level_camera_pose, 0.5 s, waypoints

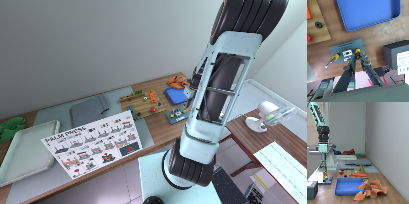R 251 610 466, 0 100 0, 92 0 39, 16. Base. Camera 736, 0 78 63, 100 0 0
R563652366500600500592500539016 B500500500

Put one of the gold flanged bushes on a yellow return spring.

R563656366500600500592500539000
